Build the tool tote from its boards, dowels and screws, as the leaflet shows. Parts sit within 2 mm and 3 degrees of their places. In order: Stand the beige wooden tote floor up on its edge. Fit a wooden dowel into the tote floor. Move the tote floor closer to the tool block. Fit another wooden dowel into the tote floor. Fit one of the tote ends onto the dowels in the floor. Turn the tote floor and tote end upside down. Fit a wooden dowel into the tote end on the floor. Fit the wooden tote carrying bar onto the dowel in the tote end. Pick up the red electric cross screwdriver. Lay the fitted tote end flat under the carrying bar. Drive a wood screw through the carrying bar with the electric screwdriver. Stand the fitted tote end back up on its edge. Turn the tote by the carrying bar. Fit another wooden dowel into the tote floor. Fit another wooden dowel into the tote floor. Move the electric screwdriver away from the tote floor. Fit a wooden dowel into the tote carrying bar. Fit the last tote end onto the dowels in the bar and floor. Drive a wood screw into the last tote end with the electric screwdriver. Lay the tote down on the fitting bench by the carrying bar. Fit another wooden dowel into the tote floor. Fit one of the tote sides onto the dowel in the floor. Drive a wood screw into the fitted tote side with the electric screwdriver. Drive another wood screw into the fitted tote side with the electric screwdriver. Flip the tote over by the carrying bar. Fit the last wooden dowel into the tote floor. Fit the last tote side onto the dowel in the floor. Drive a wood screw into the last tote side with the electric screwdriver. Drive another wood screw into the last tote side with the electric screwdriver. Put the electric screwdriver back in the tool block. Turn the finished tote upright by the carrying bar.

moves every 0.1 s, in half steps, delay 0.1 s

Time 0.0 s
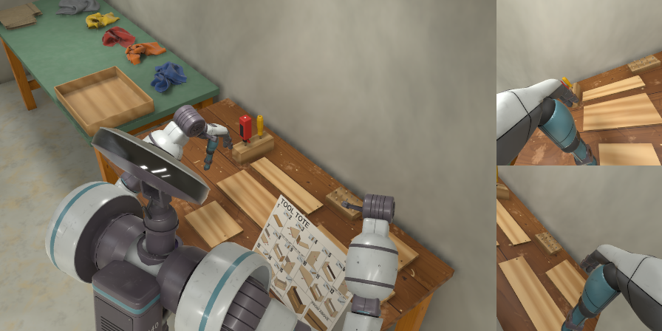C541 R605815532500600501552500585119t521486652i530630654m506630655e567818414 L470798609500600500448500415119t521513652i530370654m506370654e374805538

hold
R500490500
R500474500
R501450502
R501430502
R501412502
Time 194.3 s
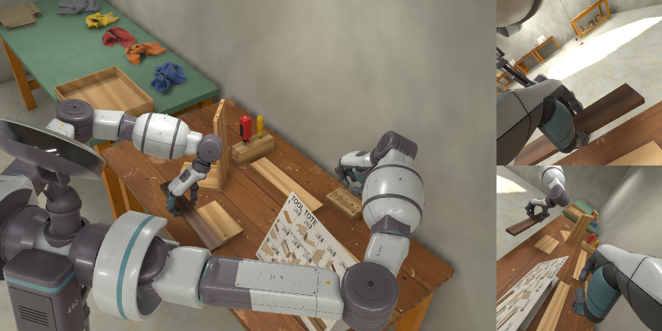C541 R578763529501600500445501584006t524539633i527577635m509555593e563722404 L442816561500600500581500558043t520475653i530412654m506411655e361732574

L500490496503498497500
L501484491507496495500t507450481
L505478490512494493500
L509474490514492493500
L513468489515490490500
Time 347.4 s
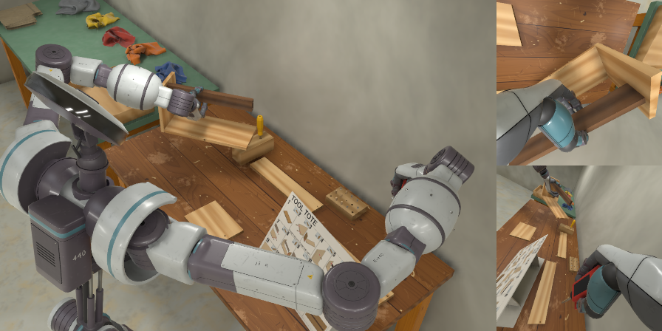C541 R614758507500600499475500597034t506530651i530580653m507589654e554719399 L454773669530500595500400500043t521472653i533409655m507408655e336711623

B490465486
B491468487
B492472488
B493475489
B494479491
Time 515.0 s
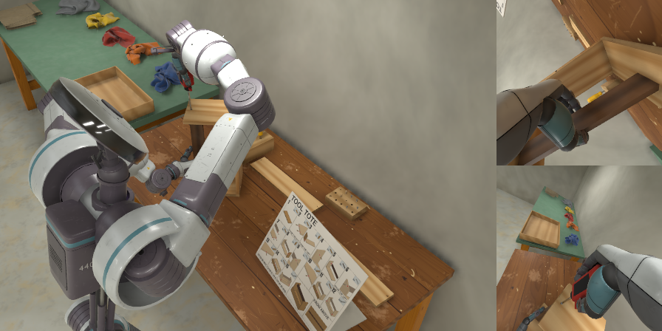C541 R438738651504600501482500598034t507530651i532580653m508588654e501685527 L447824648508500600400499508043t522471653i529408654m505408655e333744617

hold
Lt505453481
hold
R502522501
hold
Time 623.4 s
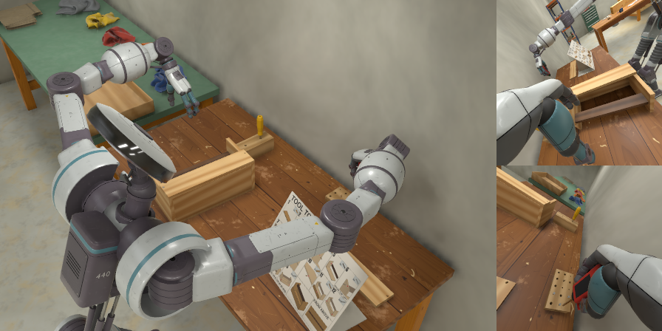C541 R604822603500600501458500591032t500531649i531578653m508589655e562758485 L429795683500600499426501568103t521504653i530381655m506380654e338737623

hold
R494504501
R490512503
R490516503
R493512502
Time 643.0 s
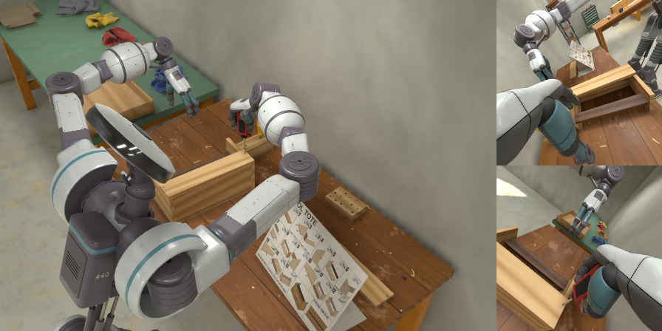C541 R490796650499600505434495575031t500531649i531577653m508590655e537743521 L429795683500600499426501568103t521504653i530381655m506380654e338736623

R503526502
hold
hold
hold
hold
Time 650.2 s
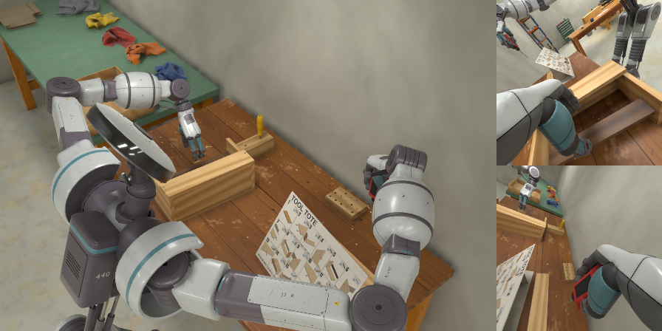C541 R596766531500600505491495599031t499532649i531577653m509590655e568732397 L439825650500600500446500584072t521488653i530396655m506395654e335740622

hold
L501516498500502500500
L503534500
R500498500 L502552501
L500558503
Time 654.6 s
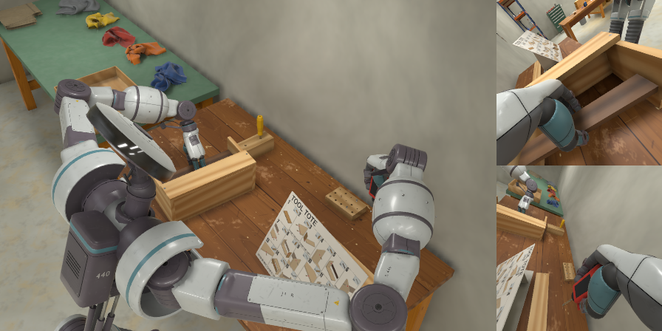C541 R596765531501600504491496600032t500531649i531578653m509589655e568732397 L441847648494599510447488584043t522472653i529409654m505408654e342745625

L510470487514500511500
L511472486516500509500
L509474484516500509500
L509474484514500511500
L510474483516500512500
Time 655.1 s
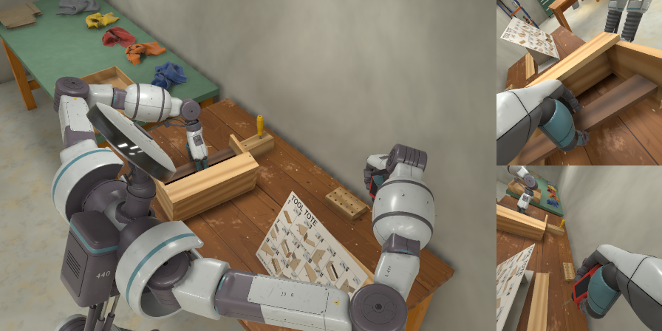C541 R596765531501600504491496600032t500531649i531578653m509589655e569732397 L443841645485596524450471582043t522472653i529409654m505408654e342742625

L510476483517500510500
L511476481516500509500
L510478483516498509500
L511478481514498511500
L511480481514500511500
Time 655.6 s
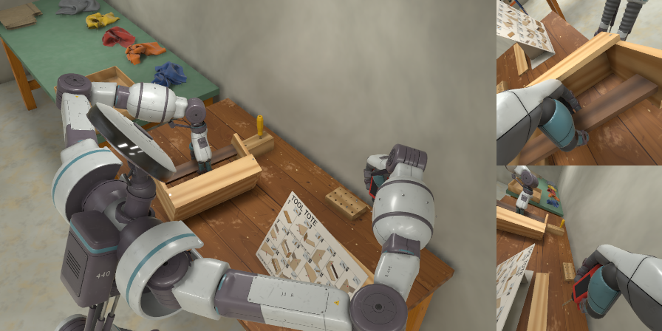C541 R596765531501600504491496600032t500531649i531578653m509589655e569732397 L445836641477590536452457577043t522472653i529409654m505408654e344739626

L513480480516500509500
L513482480517500510500
L511482481517500510500
L513484480514500511500
L513484480514498511500
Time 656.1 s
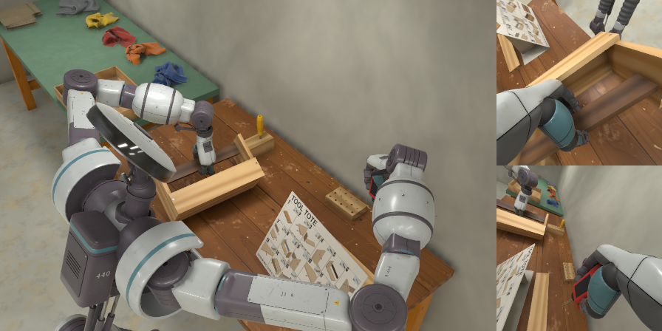C541 R596765531501600504491496600032t500531649i531578653m508589655e569732397 L448831637470582548457443570043t522472653i529409654m505408654e350737628

L514486478514500511500
L512488477517500510500
L512488477517500510500
L513488480516500509500
L508492486
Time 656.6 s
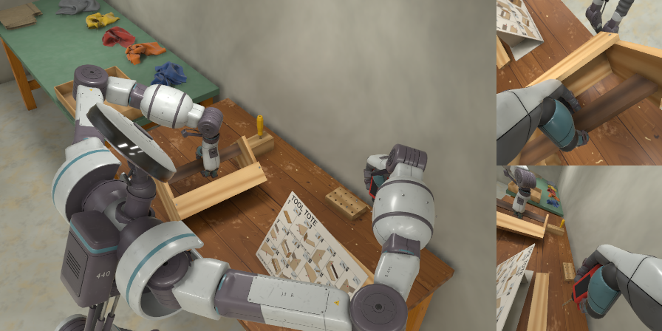C541 R596766531501600504491496600032t500531649i531578653m508589655e569732397 L451828632463572559462430561043t522472653i529409654m505408654e359734630

L504496495503498502500
hold
L497498500500500500500
L498498499
L504496491506500505500
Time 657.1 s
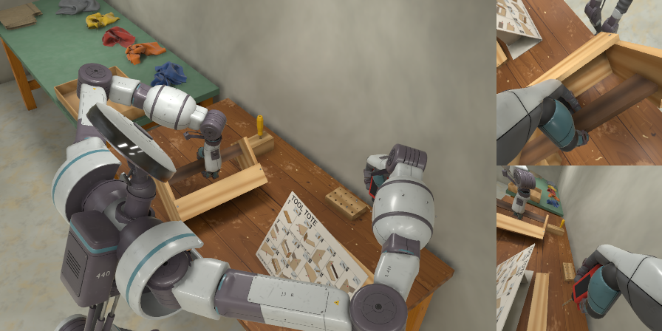C541 R596765531501600504491496600032t500531649i531578653m508589655e569732397 L452827630462569561464428559043t522472653i529409654m505408654e362733631

L511494481511500508500
Rt517544486m498479492 L516494475514500511500
L517494473516500509500
L515496474516500509500
L515496474516500509500
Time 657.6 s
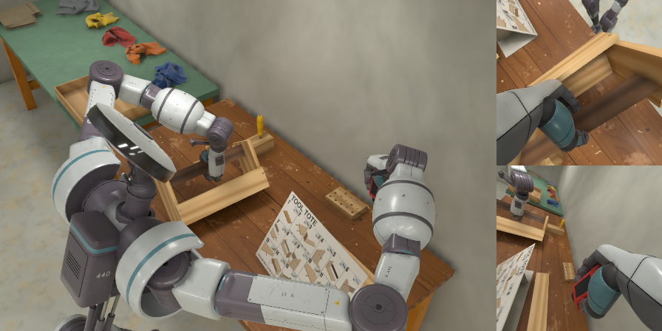C541 R596766531500600504491496600032t500531649i531578653m507589655e569732397 L455826625457560568469420551043t522472653i529409654m505408654e372731632

L515498474514500511500
L515498474514500511500e570486500
L515500474516500509500
L515500474516500509500
L515502474516500509500
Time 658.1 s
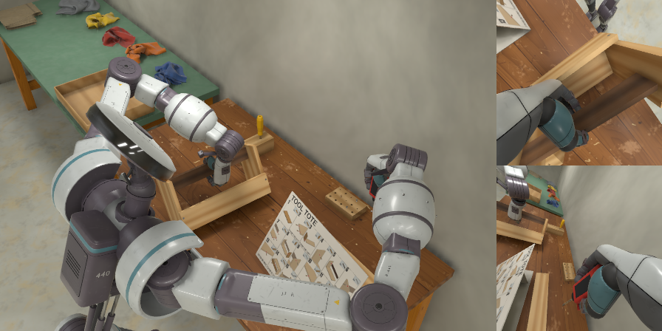C541 R596765531501600504491496600032t500531650i531578653m507589655e568731397 L459825619453545576476411539043t522472653i529409654m505408654e388728633

L515504474514500511500
Rt516544485m500479492 L515504474516500509500
L515504474516500509500
L515506474514500508500
L513506475513498510500e571502485
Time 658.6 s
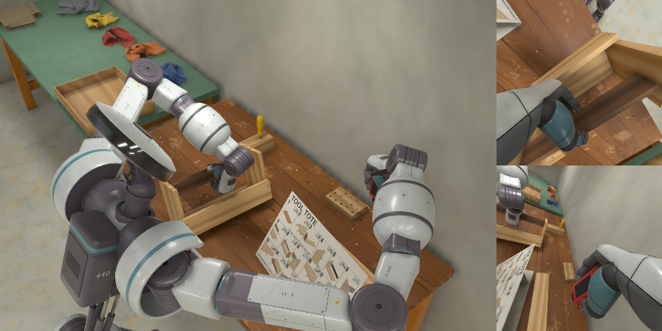C541 R596766531500600504491496600032t500531649i531577653m508589655e568731397 L463825613449530581485404525043t521471653i529408654m505408655e407728631

L513506475513498510500
L513508475514500511500
L515506476514500508500
L514506478512500507500
L513504480512500507500
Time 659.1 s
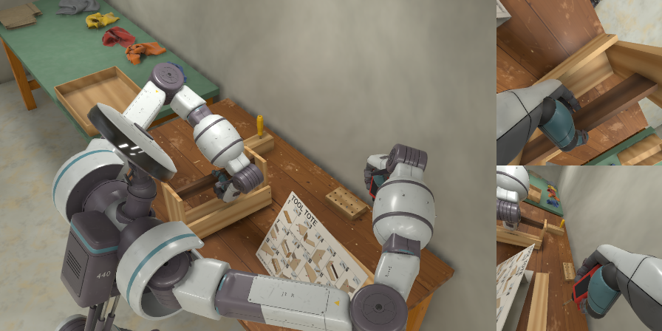C541 R596766531501600504491496600032t500531649i531577653m508589655e569732397 L467828606447513584494401511043t521470653i529407655m505406655e428731626

L511506478512502507500
L511504478511500506500
L511502481508500506500i500535490m501521493
L508500486506500505500
L503502490506500502500
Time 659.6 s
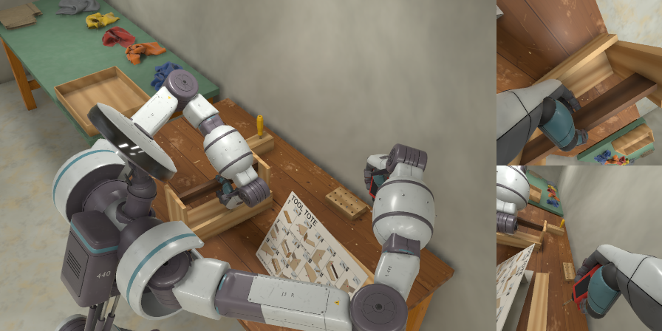C541 R596766531501600504491496600032t500531649i531577653m508589655e569732397 L470829602447502585500400502043t521470652i530406655m506406655e437735622

L500500493
hold
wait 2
L500498497
hold
hold
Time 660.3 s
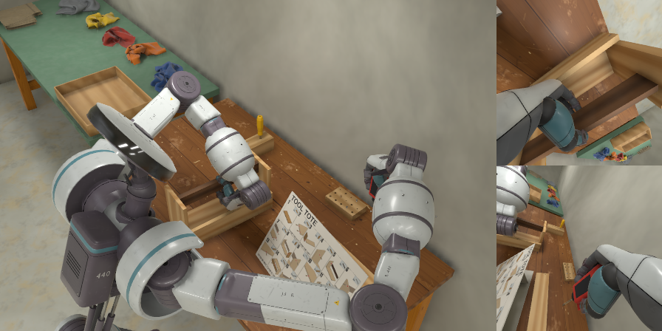C541 R596766531501600504491496600032t500531649i531577653m508589655e569732397 L470829602446500584500400500043t521470653i530407655m506406655e440735621

L500498497
Lt503472491i500522495m500513496
Lt500495499i500504499m500502499
Lt500501500i500499500m500499500
hold
Lt500501500
Li500501500m500501500
Lt500504500i500498500m500498500
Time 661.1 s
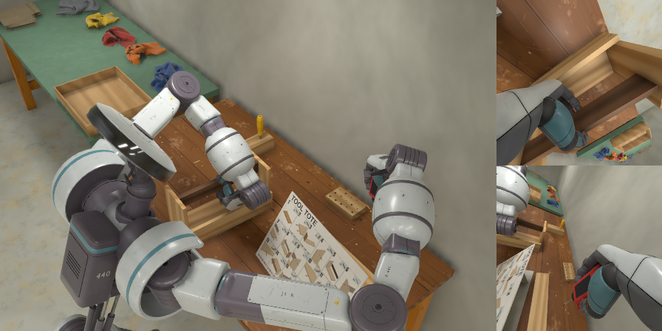C541 R596765531501600504491496600032t500531649i531577653m508589655e569732397 L470829601446500584500400500048t521472653i530404655m506403655e440735621

L500500500t500509500i500494500m500494499
Lt500513500i500490499m500490498
Lt500513500i500489499m500489499
Li500494500m500494500
Li500499500m500499500
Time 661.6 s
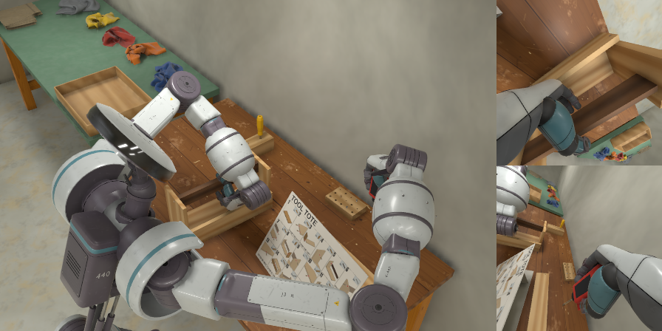C541 R596766531501600504491496600032t500531649i531577653m508589655e569732397 L471829601447500584500400500072t521485653i530393654m506392654e440735621

Li500502500m500503500
Li500503500
Li500503500m500503500
hold
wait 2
L510500483t501496500i500503500m500502500
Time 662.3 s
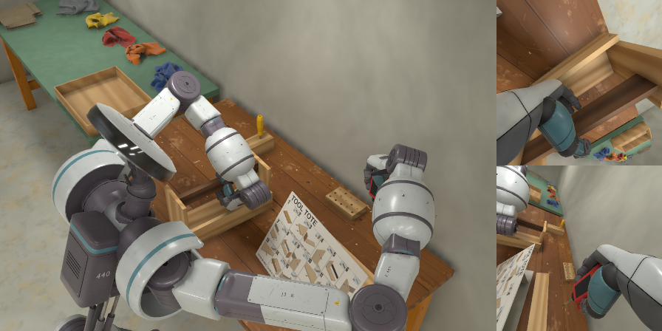C541 R596766531501600504491496600032t500531649i531577653m508589655e569732397 L471829601447500584500400500072t521488653i530396654m506395654e440735621

L522500464t501493500i500506500m500506500
L533496445t500490500i500509500m500509500e554498470
L540486440498500499500t500489500i500511500m500511500e565472459
L535468449489500494500t500496500i500503500m500501500e533454475
L525452466480500487500t501481497i500512498m500505499e486450502
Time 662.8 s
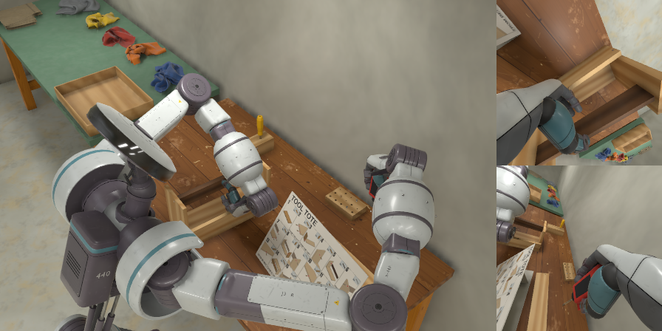C541 R596765531500600504491496600032t500531649i531577653m508589655e568732397 L479826589447503585499400503050t521477653i530407654m506406654e451732614

L507446490471498481500t500502500i500501500m500501500
L497444508467498478500t500500501i500502501m500504501
L494442518467498478500t500495500i500505500m500503500
L494442518467498478500t502475494i500517496m500508498
L495442516467498478500t500499500i500501500m500501500
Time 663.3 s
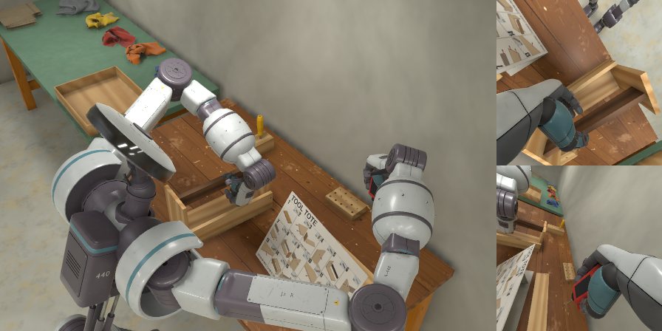C541 R595765531501600504491496599032t500531649i531577653m508589655e569732397 L479815589449531580483405527038t522470653i530413654m506409654e435723622

L495444516467500478500t499510502i500493501e387480531
L494444518468500479500e387488528
L493444520468498479500e389510525
L491446518468498479500
L490448520468498479500
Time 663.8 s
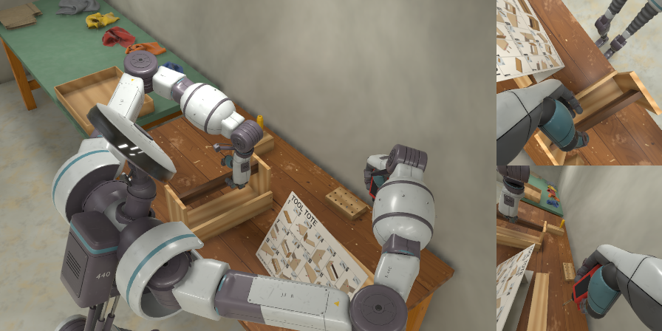C541 R596765531500600504491496599032t500531649i531577653m508589655e569732397 L479801593459565564465424554044t521474654i530410654m506409655e401721631

L493448520467500478500
L493448520465500479500
L493450520467500481500
L492452521467498481500e418516499
L488464526467498481500e418520496
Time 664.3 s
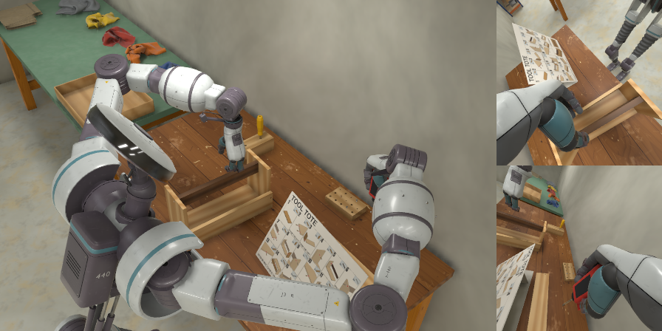C541 R596765531501600504491496599032t500531649i531577653m508589655e569732397 L478790596472585544454448572044t521474654i530410654m506409655e381725632

L483476532468498479500e415528494
L477494538467498478500e410538491
L473504540467498478500
L470498530468500479500
L468496516470500480500
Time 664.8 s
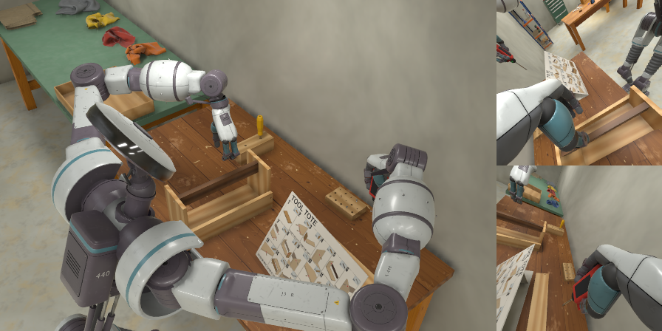C541 R596765531501600504491496599032t500531649i531577653m508589655e568731397 L474786603489598516446480582045t521475654i530410654m506409655e360732630

L476506505475500484500
L484532498481500489500
L491554496
L497564498
L500558500
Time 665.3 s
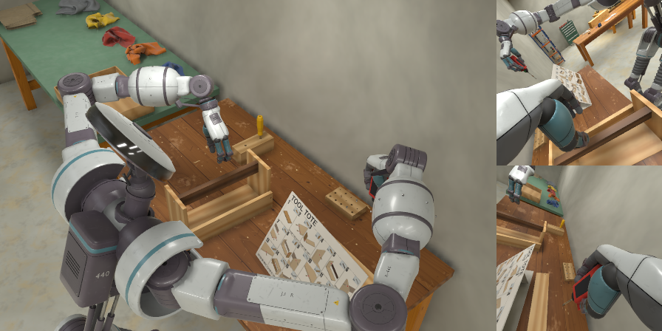C541 R596765531501600504491496600032t500531649i531577653m508589655e568732397 L470793603500600500445500584045t521475654i530410654m506409655e347739627

L500544500
L498522499
Le500494500
hold
hold
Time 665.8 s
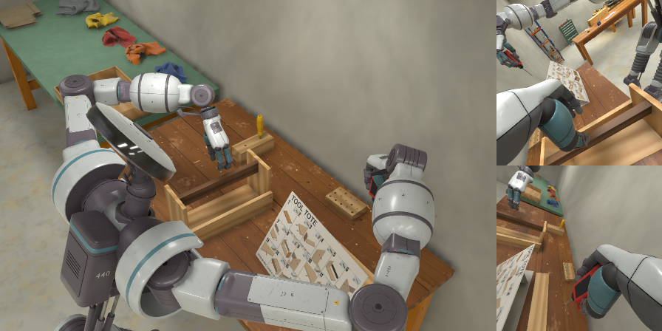C541 R596766531501600504491496600032t500531649i531577653m508589655e569732397 L470801603499600500445500584045t521475654i530410654m506409655e347742627

hold
L497516508498498499500
L496534512
L494550511
L498558503
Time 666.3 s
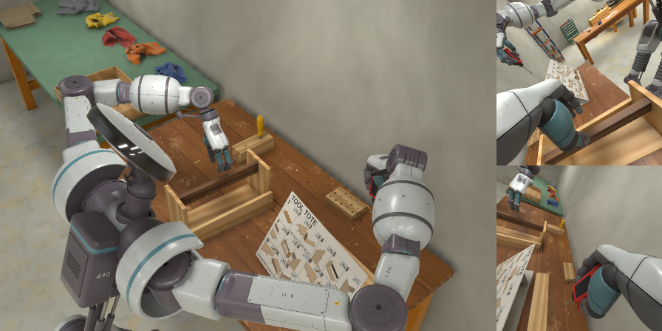C541 R596765531501600504491496600032t500531649i531577653m508589655e569732397 L469806605500600499444501583045t521475654i530410654m506409655e346743627

L499562502
L500562500
L498562499e506510502
L498560499
L499548502
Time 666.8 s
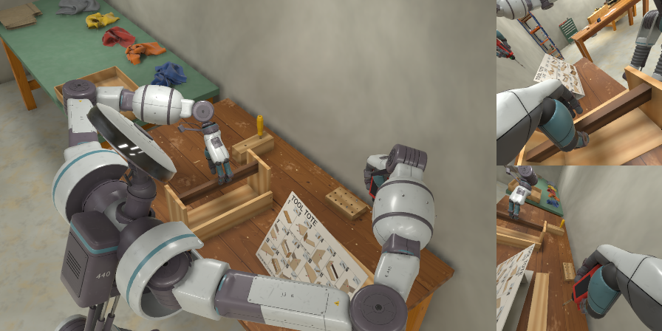C541 R596766531501600504491496600032t500531649i531577653m508589655e569732397 L469821604500600499445501583045t521475654i530410654m506409655e347746627

L499536502
L500520500
hold
hold
hold
hold
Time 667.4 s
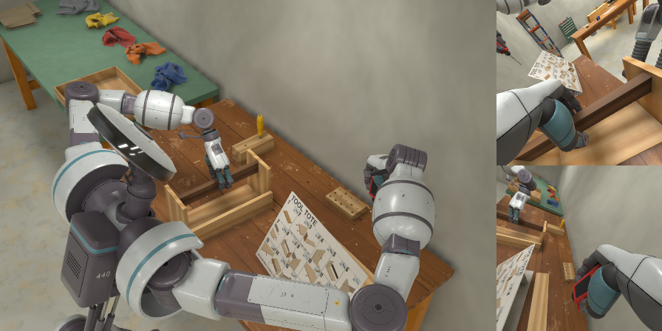C541 R596765531501600504491496600032t500531649i531577653m508589655e569732397 L469827605500600499444501583045t521475654i530410654m506409655e348748628

hold
Lt500494500i500503500m500504500
Lt500492500i500504500m500505500
Li500504500m500505500
Lt500494500i500504500m500505500
Lt500495500i500504500m500505500
Lt500496500i500504500m500505500
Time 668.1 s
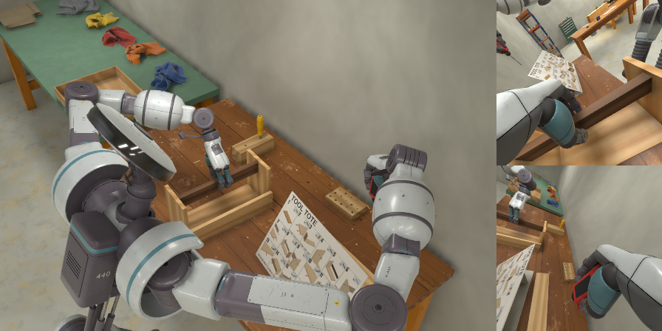C541 R596765531501600504491496600032t500531649i531577653m508589655e569732397 L469827605500600499444501583032t521467654i530414654m506415655e348748628

Lt500495500i500504500m500505500
Lt500495500i500504500m500505500
Lt500495500i500504500m500505500
Lt500495499i500504500m500500499
Lt500495499i500505500m500499499
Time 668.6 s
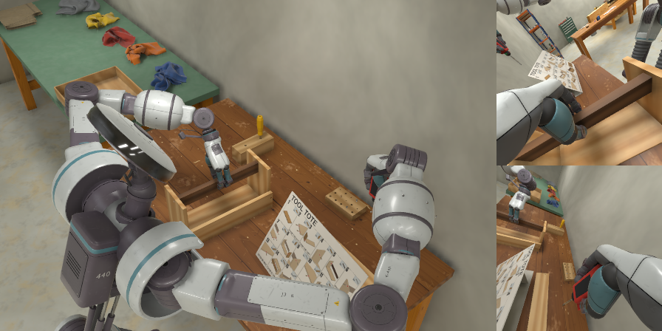C541 R596765531501600504491496600032t500531649i531577653m508589655e569732397 L469827605500600499445501583019t521460654i530420654m506421655e348748628

Lt501491497i500505498m500505498
Lt503474490i499516494m501512496
Lt506458479i499527488m501518493
Lt506454476i499531487m501519492
Li500530487
hold
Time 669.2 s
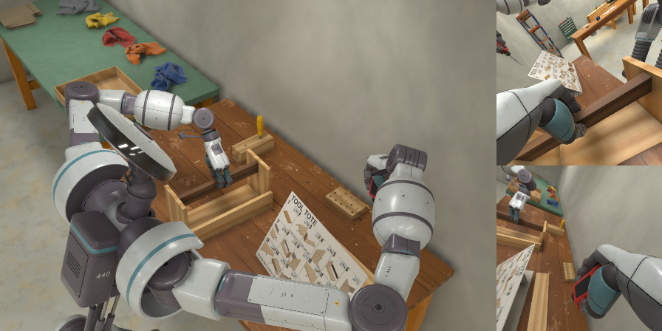C541 R596765531501600504491496600032t500531649i531577653m508589655e569732397 L469827605500600499445501583013t522456652i531422654m506422654e348748628

Lt506455476
hold
L497494500
L498484499
L498468499
Rt515544485i499478491m499478491 L500452500
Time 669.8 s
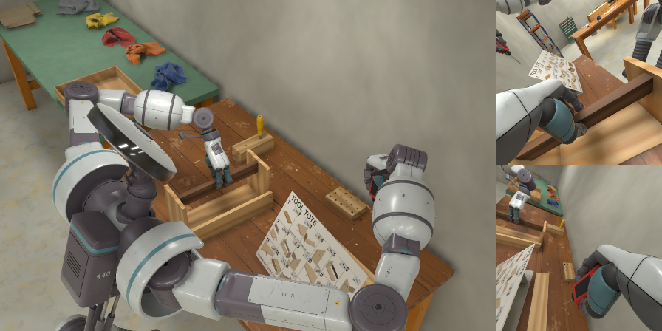C541 R596766531500600504491496600032t500531649i531577653m508589655e569732397 L469827605500600499444501583013t522456653i535423654m506422654e348748627

L500444500
L498434499500502500500e498480499
L498434506500502500500e498480499
L495436516502506501500t509455476i493530486m501521490e496482499
L491450526503508502500e504488501
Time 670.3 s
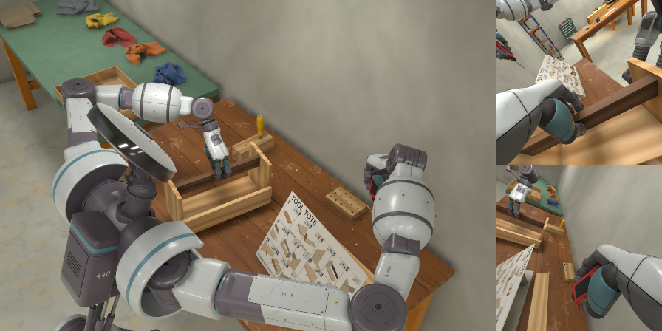C541 R596765531501600504491496600031t499531649i531577653m508589655e569732397 L469815605500600500445500584013t521456652i536423654m506421655e347745627

L491454533503510502500e502488501
L490458537503512502500e506488502
L489460539505512504500e506490502
L489460539506512502500e510490503
Rt517543486i498479491 L489462539505512504500t510455476i492530486e508490503
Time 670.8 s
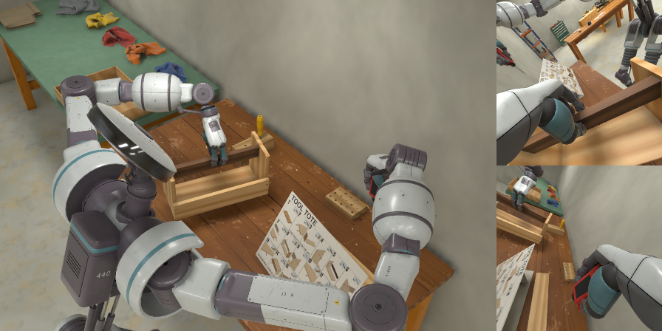C541 R596765531501600504491496600031t499531649i531577653m508589655e568732397 L466805614498600504453496588013t521456653i537424654m507421655e348742627

L486462539505512504500e510486503
L488456543506514502500
L484458545508514503500i501529487
L481464546506512505500i503529488m500518492
L480462547508512503500
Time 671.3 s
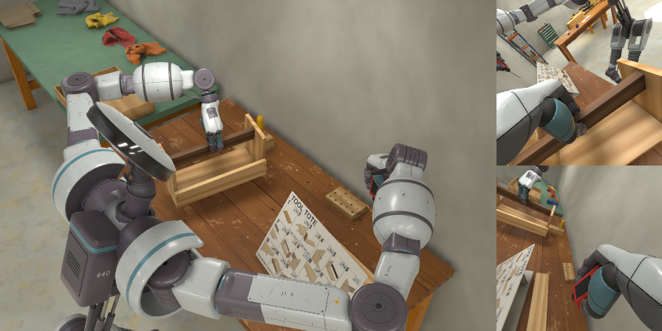C541 R596766531500600504491496600031t499531649i530577653m508589655e568732397 L463797626497600509464491593012t524457653i525423654m507425654e350740628

L477464548508512503500t504454476m500512494
L473466547508510503500t498455476i501532485m501509495
L471470549508510503500
L471472549509510504500t494456476i499534484e498486499
L469476549509508504500e498486499
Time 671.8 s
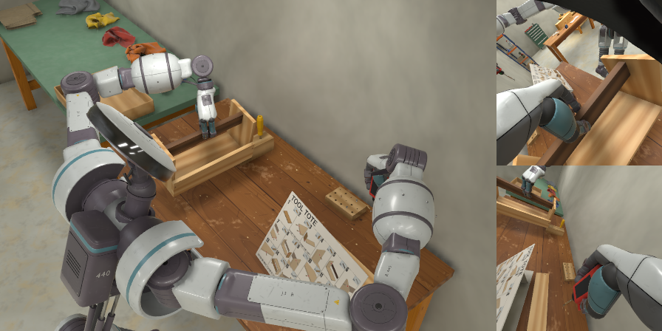C541 R596765531501600504491496600031t499531649i530577653m508589655e568732397 L456790640496599515474485595011t532456653i531422655m507428653e349738628

L469478549509506504500e492492497
L465482547508504503500t497456476i498532485m500513494e488498496
L464484548508500503500e486498495
L461486546508498503500e486498495
L461488546508494503500e486498495
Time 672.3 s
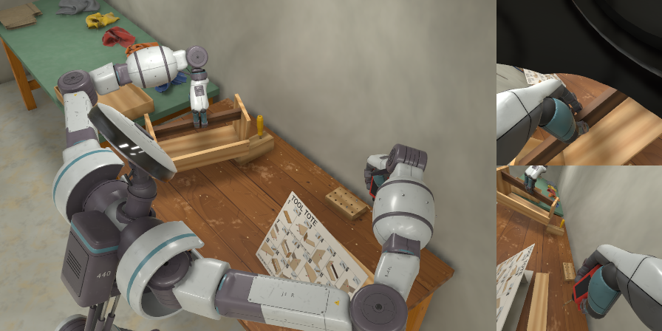C541 R596766531500600504491496600031t499531649i530577653m508589655e569732397 L449788653496598521478479595012t528456653i534422654m507425654e347737627

L461494543508492503500t498455476e480500493
L459500542508490503500e479502492
L459500542508488503500i494529486m500518492e479504492
L457502541508486503500e479502492
L455508537506484505500e477506491
